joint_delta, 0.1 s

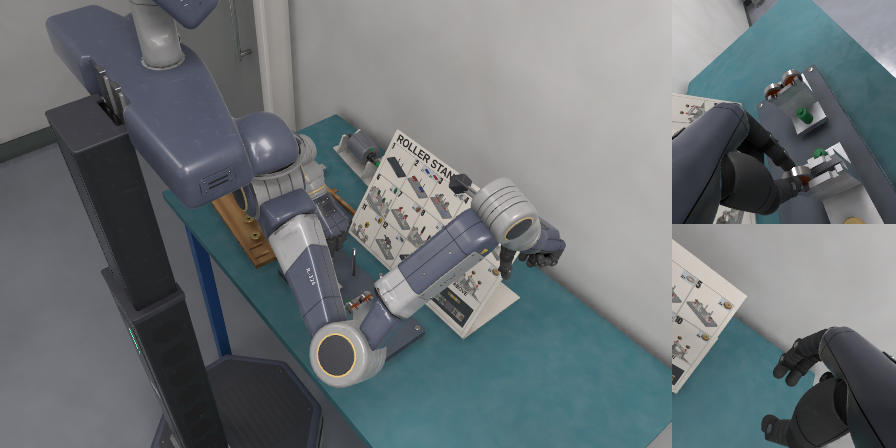R joints 96 70 -49 95 78 -94 -13, 370 -519 368, 0 0 -100, 100 0 0, 37, tips 15 21 124, 24 73 125, 6 73 125, -10 41 66, -22 39 60. L joints 16 22 -79 106 34 -72 -17, 261 -127 125, 0 -3 -100, -6 100 -3, 0, tips 15 -36 125, 16 -55 126, 7 -45 63, -10 -43 56, -22 -42 51. Torso joints 734. Base. Camera -266 -852 1130, 42 56 -71, 80 -61 0

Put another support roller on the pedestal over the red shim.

R500500500500500500500501t500500500i500500500m501499500r500500500l500500500 L510490492494494507491500t502487496i502514495m500501501r500500500l501500501 B500500500
